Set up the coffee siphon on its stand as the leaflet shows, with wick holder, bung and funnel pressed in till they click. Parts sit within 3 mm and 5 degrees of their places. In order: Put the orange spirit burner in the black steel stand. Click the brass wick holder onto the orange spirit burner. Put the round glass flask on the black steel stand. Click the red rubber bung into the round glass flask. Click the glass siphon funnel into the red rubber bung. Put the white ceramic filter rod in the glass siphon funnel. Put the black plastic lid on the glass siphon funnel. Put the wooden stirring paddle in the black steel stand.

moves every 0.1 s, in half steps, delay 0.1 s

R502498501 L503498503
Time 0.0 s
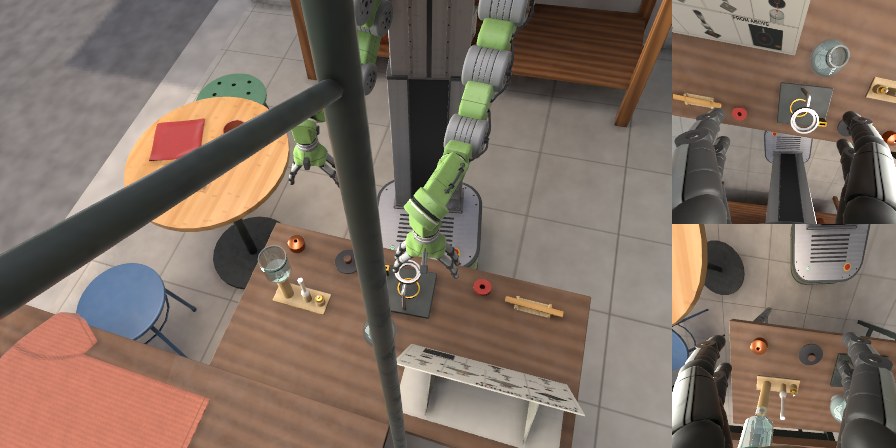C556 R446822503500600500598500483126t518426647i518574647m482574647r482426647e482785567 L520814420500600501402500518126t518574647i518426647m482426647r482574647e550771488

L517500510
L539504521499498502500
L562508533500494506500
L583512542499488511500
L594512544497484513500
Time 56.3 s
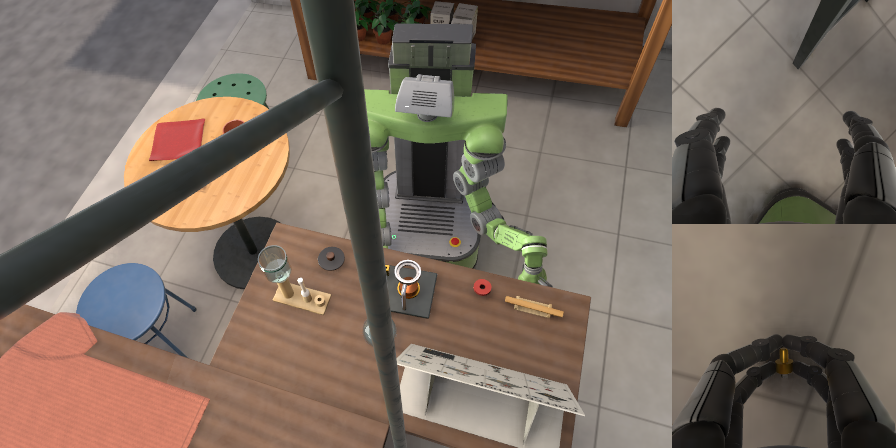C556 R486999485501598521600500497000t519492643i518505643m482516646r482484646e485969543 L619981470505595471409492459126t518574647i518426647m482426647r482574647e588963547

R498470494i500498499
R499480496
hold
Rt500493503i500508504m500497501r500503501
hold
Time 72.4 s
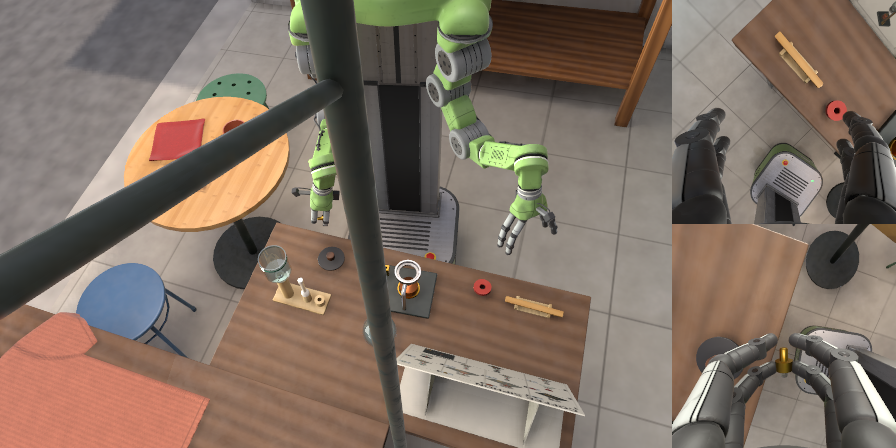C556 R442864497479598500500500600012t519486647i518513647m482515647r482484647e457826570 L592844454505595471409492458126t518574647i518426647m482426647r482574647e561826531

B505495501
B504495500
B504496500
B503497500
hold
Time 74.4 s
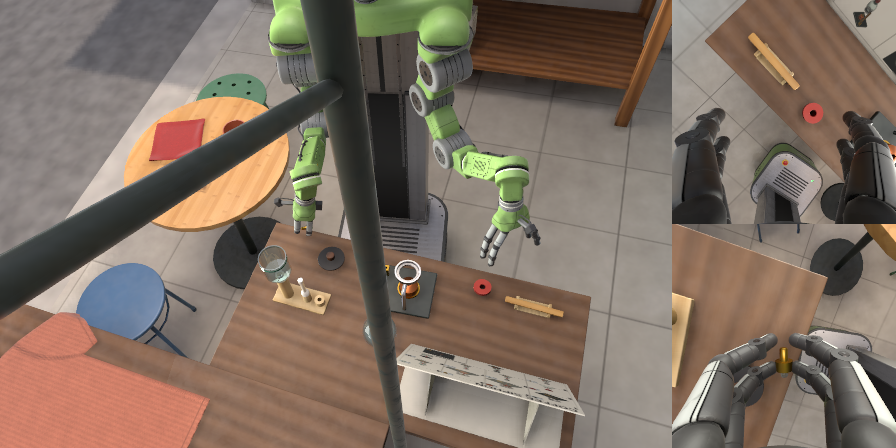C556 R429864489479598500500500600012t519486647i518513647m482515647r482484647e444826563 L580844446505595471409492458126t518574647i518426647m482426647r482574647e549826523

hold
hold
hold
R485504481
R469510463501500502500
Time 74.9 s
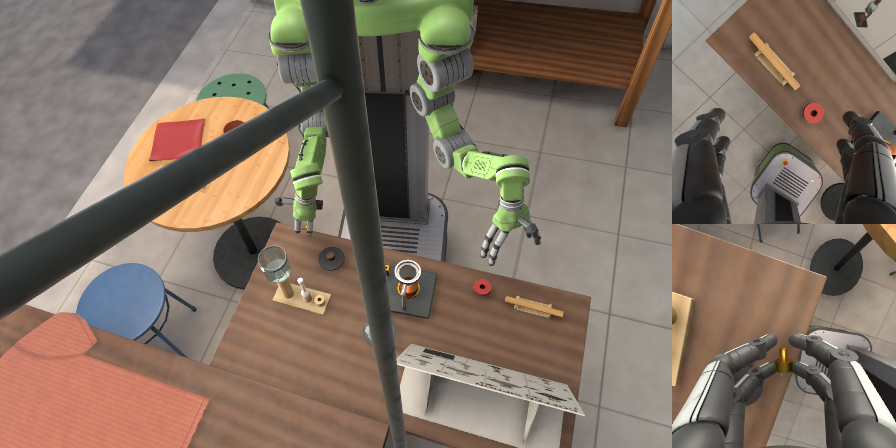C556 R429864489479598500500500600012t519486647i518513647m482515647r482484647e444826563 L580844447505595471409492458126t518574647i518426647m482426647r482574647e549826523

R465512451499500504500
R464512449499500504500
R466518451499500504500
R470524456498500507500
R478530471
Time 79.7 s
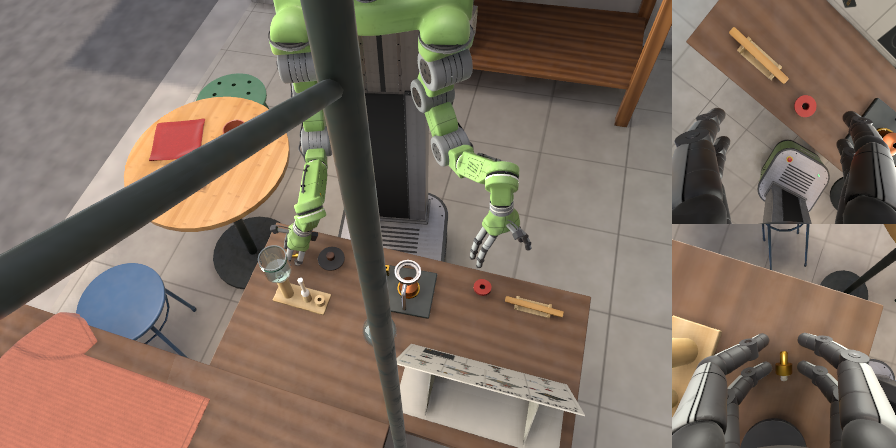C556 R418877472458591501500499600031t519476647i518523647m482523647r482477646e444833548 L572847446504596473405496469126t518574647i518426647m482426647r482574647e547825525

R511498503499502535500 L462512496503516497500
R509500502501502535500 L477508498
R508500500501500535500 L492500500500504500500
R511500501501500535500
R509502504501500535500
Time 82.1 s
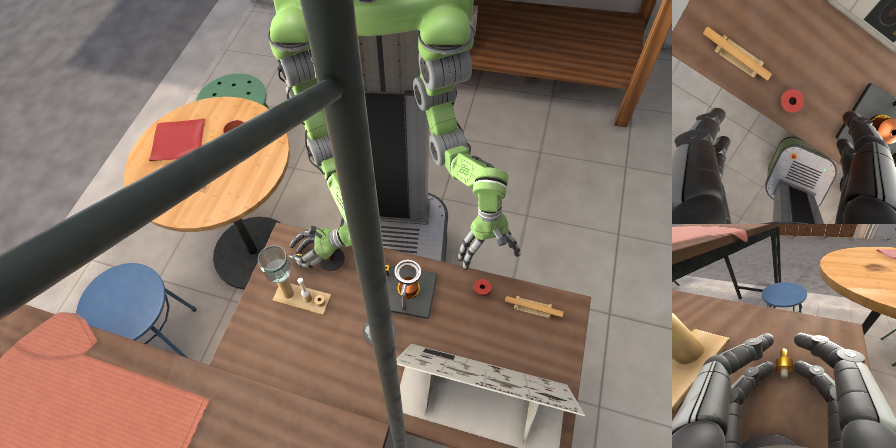C556 R422877472412547502502499600021t519482647i518519647m482519647r482481646e450834542 L566849445504597475402498478126t518574647i518426647m482426647r482574647e545825526

Rm500499500r500504500
Rt500503499i500497499m500495498r500504499
Rt499500500i500499500m500497499r500504500
Rm500496499r500505500
Rt500499500m500496499
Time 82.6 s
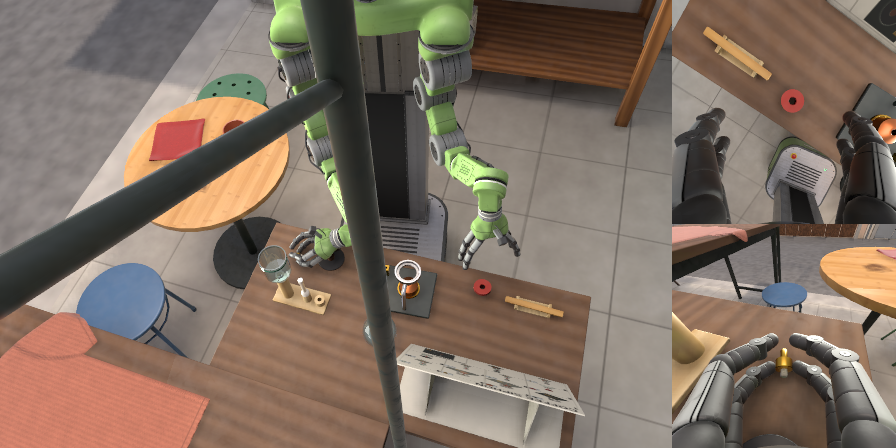C556 R422877472412547502502499600011t519487646i518514646m482517647r482482647e450834542 L566849445504597475402498478126t518574647i518426647m482426647r482574647e545825526

R501494502m500495499r500506499
R499486502r500507498
R499480502m500494499
R501478502m500493498r500507498
R501476502r500507497
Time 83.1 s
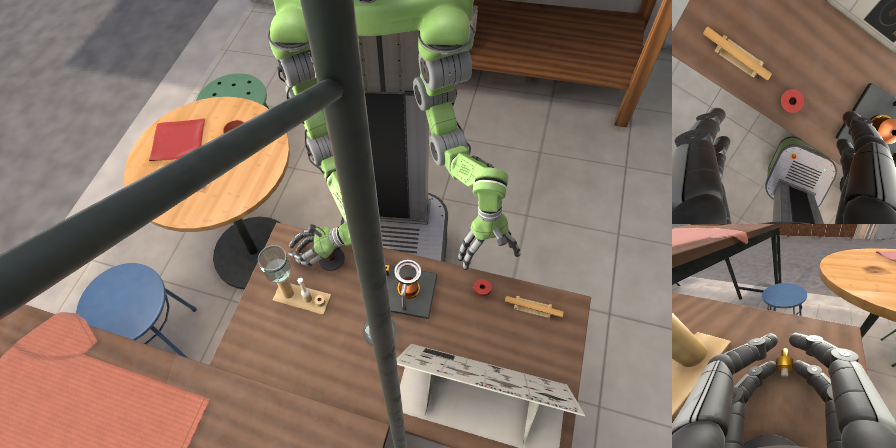C556 R422874472412547502502499600012t519486647i518514647m482517648r482483648e450833542 L566849444504597475402498478126t518574647i518426647m482426647r482574647e545825526

R501472502m500492497r500508497
R499478502m500491497
R498488501498500501500r500508497
Rm500490497r500509497
Rm500490496
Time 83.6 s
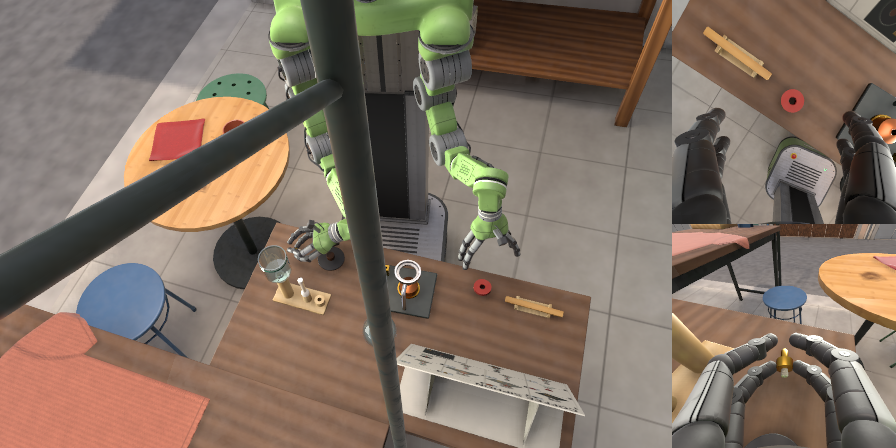C556 R422869472412547502502500600012t519486647i518514647m482517648r482484647e449832543 L566849445504597475402498478126t518574647i518426647m482426647r482574647e545825526

Rm500489496r500510496
hold
Rm500489496r500511496
Rm500488496
Rm500488495
R514496498498502499500m500487495r500512496
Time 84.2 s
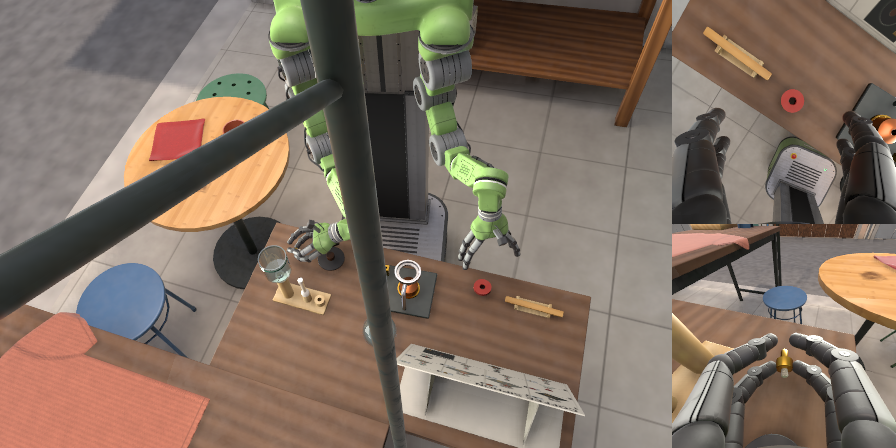C556 R422869472412547502502500600012t519486647i518514647m482517647r482484647e449832543 L566849445504597475402498478126t518574647i518426647m482426647r482574647e545825526

R538492496495502495500r500512495
R561486494487506489500m500487495r500513495
R576480499479510485500m500486495
R577474503477514481500
R569472509474516478500m500485494r500514495
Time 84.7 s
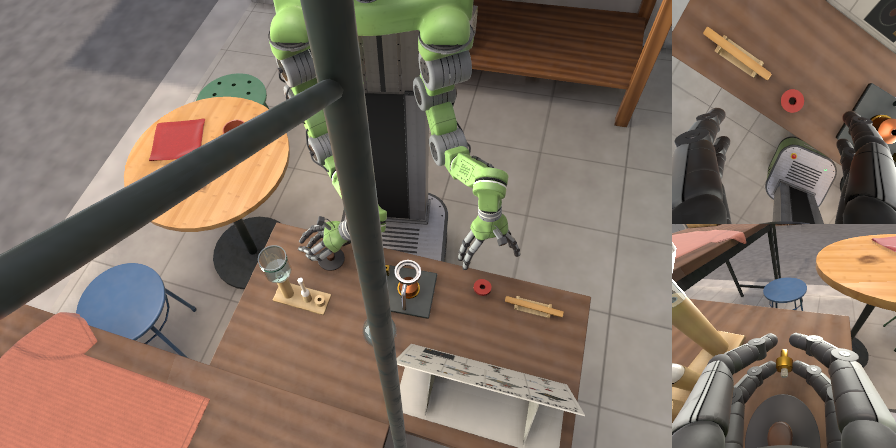C556 R434867471415553501506509599012t519486647i518514647m482516647r482484647e452830540 L565849444504597475402498478126t518574647i518426647m482426647r482574647e545825526

R557474512473518476500
R549476514474518478500r500515494
R545478513474520478500m500484494
R542480510475520477500
R539484508475520477500r500516494
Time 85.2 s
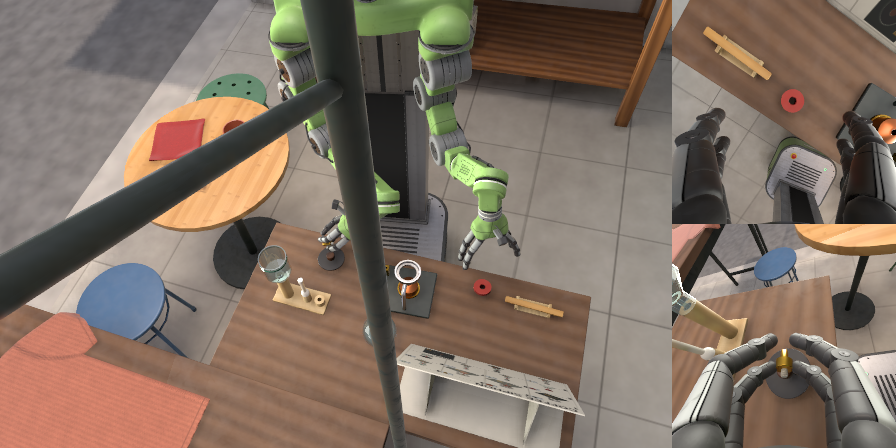C556 R450861474427568498525530592012t519486647i518514647m482516647r482484647e454820540 L566849445504597475402498478126t518574647i518426647m482426647r482574647e545825526

R539486506475520477500m500483493
R538488504475520477500
R538490502475520477500r500517493
R538492502478520479500m500482493e499496504 Le500502500
R539492498477520477500r500518493e499496504
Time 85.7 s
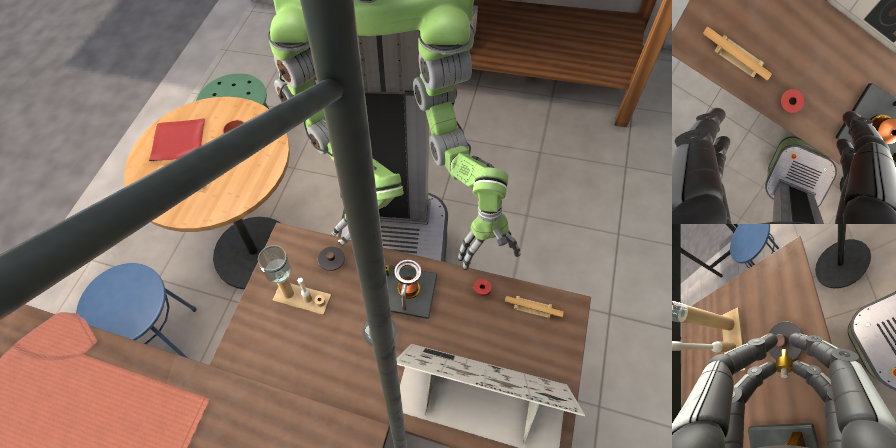C556 R461857474442581492548542577012t519486647i518514647m482516647r482484647e454818542 L566849445504597475402498478126t518574647i518426647m482426647r482574647e545825526

R538494496477520477500e499502504
R538496496475520477500m500481492e500506506 L499500502
R540496496475520477500r500519493e498504507
R542500495477518475500e498512507 Le500498500
R544502495479518475500m500480492r500519492
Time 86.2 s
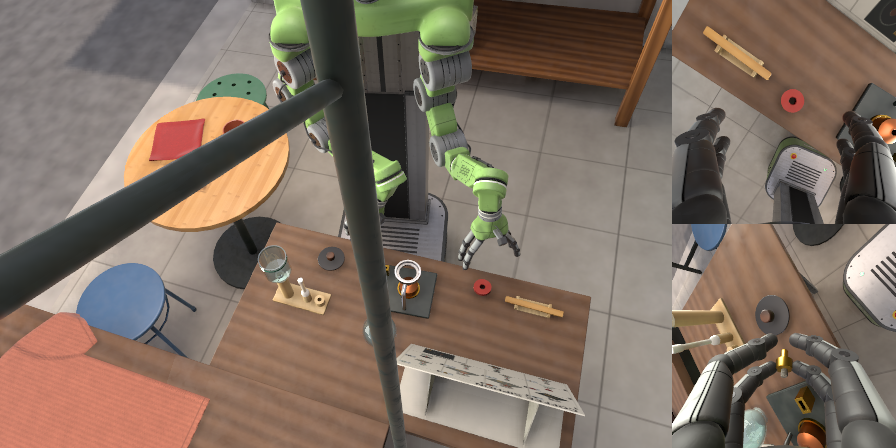C556 R473857473457589483570545556012t519486647i518514647m482516647r482484647e454818543 L566849445504597475403498478126t518574647i518426647m482426647r482574647e545826525

R544500495479520475500r500520492
R546502492479520475500
R547506492478518473500m500479491
R551506491478516473500r500520491
R553506488480516470500r500521491
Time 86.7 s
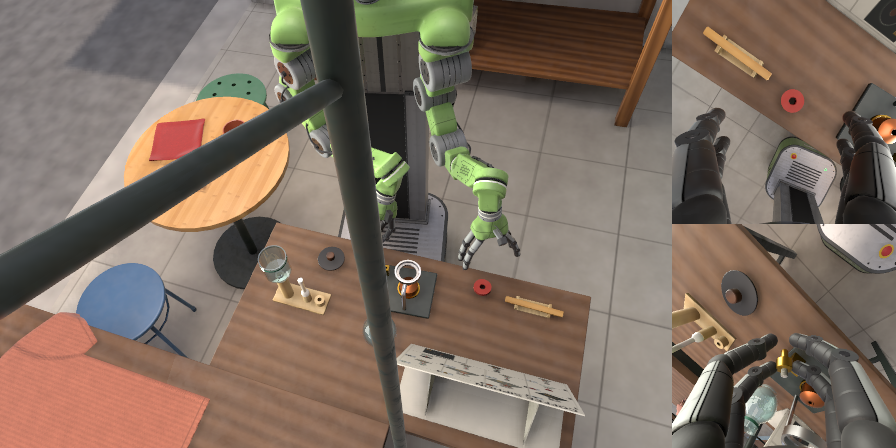C556 R486858470474592471587535534012t519486647i518514647m482516647r482484647e455825544 L566849444504597475402498478126t518574647i518426647m482426647r482574647e545826525

R556508485482516470500m500478491
R555510481484518469500
R552512468484516469500
R547514452486514469500m500477490r500522490
R533514446489512474500
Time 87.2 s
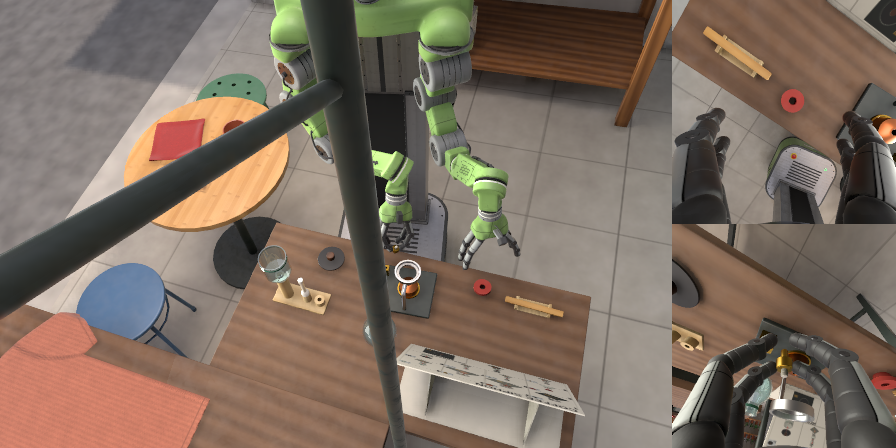C556 R501861464493591459598514515012t519486647i518514647m482516647r482484647e457831542 L566849445504597475402498478126t518574647i518426647m482426647r482574647e545826525

R517510446492506484500
R506508453496502491500r500523490
R500506461m500476490
R499504465m500476489
R500504467
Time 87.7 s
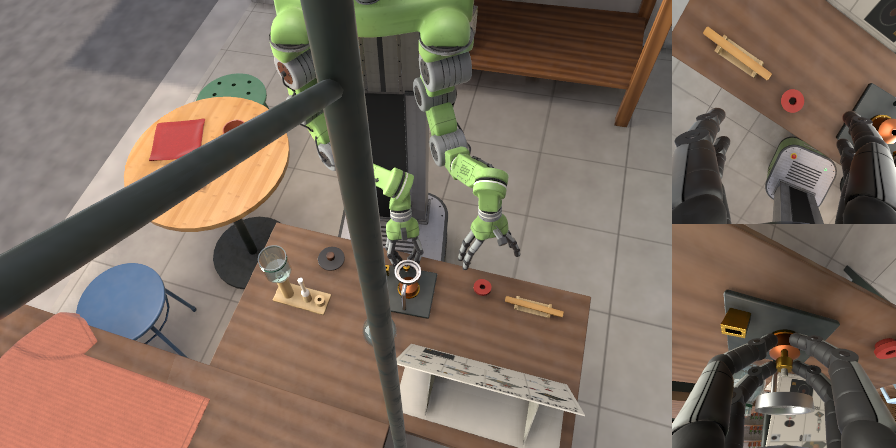C556 R507864450502589454600501508012t519486647i518514647m482516647r482484647e460832536 L566849445504597475402498478126t518574647i518426647m482426647r482574647e545826525

R501504471m500475489r500524489
R501502473
R499500480
R498500492r500525489
Rm500474488
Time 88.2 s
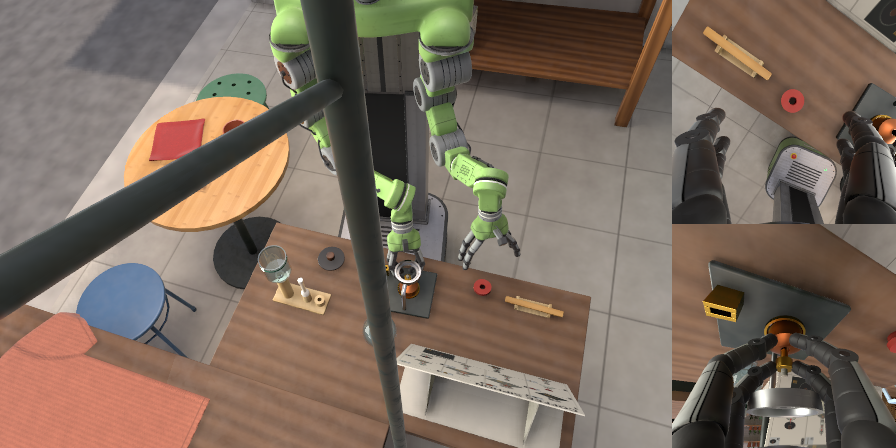C556 R507865442502589454600502508012t519486647i518514647m482516647r482484647e462831531 L566849445504597475402498478126t518574647i518426647m482426647r482574647e545826525

Rr500525488
hold
Rr500526488
hold
Rm500473487
Rr500526487
R500498500r500527487
R501500498
R503502497m500472487
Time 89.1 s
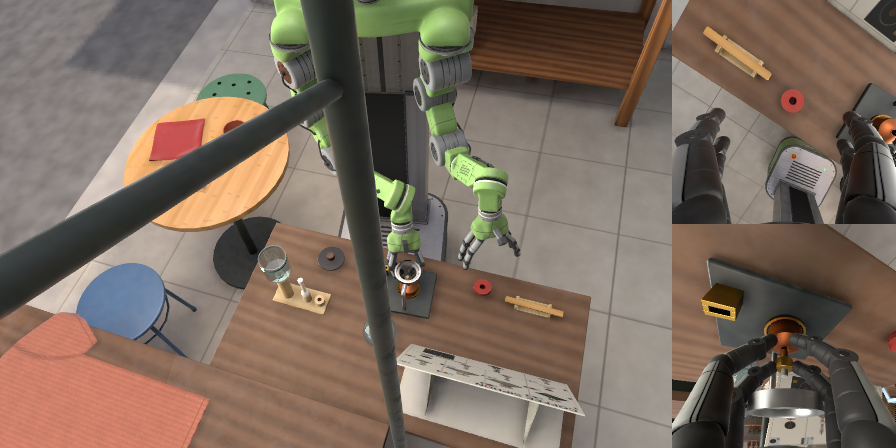C556 R507865442503589454600501508012t519486647i518514647m482516647r482484647e462831531 L566849445504597475402498478126t518574647i518426647m482426647r482574647e545826525

hold
Rm500472486
Rr500528486
hold
Rm500471486
Rr500529486
hold
Rm500471485
R501500502r500530485
R502504501
R502508501m500470485
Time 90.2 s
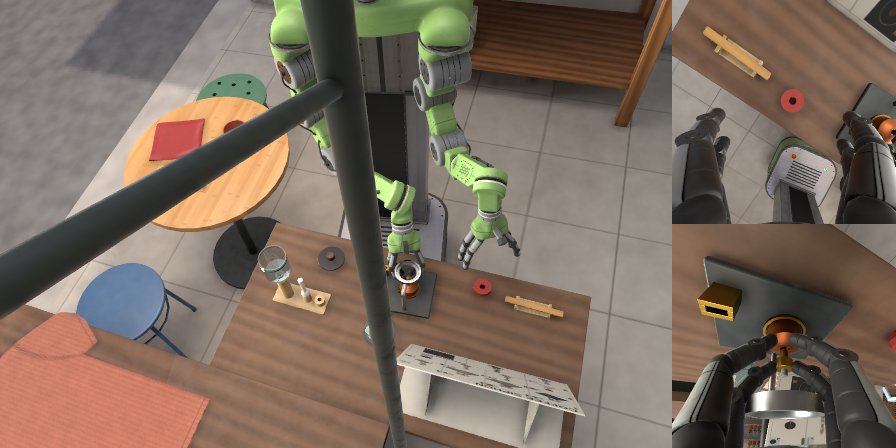C556 R507866442503588453600501508012t519486647i518514647m482515647r482484647e463831531 L565849445504597475402498478126t518574647i518426647m482426647r482574647e545826525

R501508502
R501508502
R501510502m500470484r500531484
R499512504
R499514504m500469484
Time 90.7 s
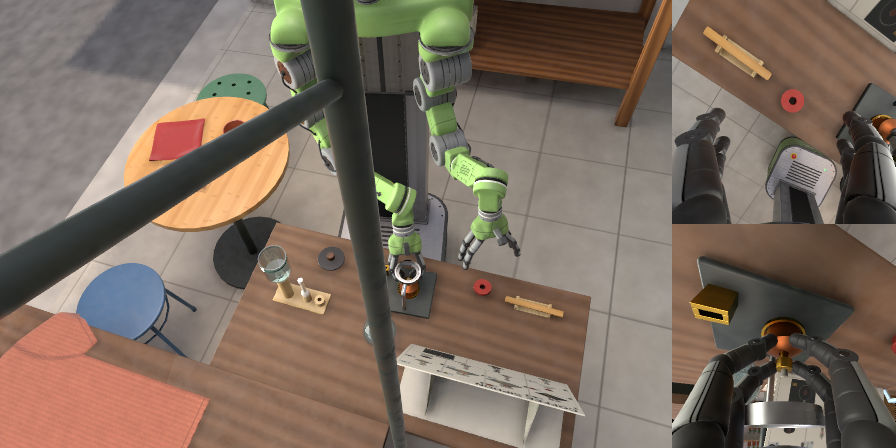C556 R508868441503588453600501508012t519486647i518514647m482515647r482484647e463831531 L566849445504597475402498478126t518574647i518426647m482426647r482574647e545826525

R499512504
R499508502r500532484
hold
Rr500532483
hold
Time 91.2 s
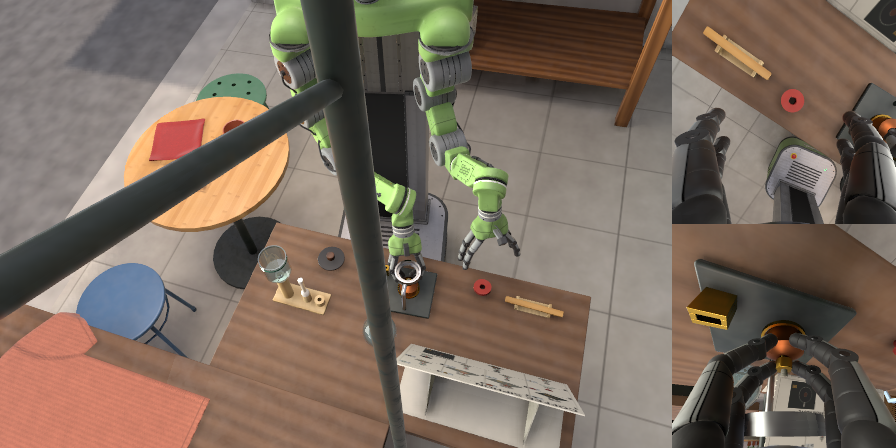C556 R508869441503588453600501508012t519486647i518514647m482515647r482484647e462832531 L565849445504597475402498478126t518574647i518426647m482426647r482574647e545826525

Rm500468483
Rr500533483
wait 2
R499510502
R499514502r500533482
R499516502r500534482
R499516502m500467483
R499512502
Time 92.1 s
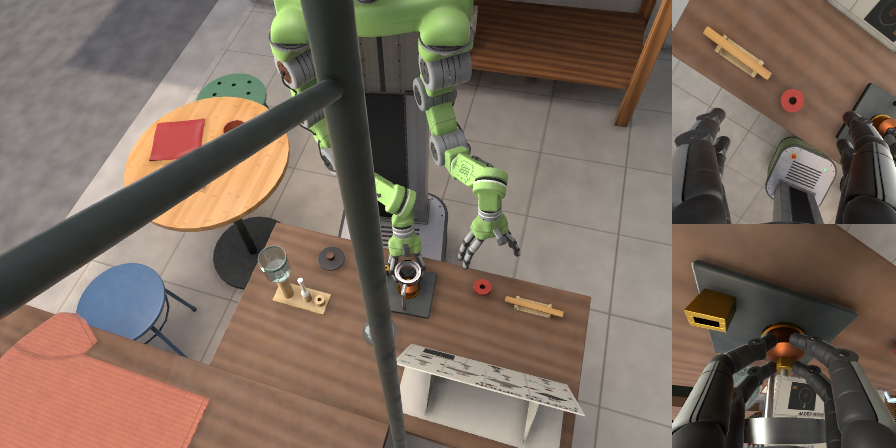C556 R508870441503588453600501508012t519486647i518514647m482515647r482484647e462832532 L565849445504597475402498478126t518574647i518426647m482426647r482574647e545826525

Rm500467482
hold
Rr500535481
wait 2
R499508502m500466482
R499504502
R499500502
R499496504
hold
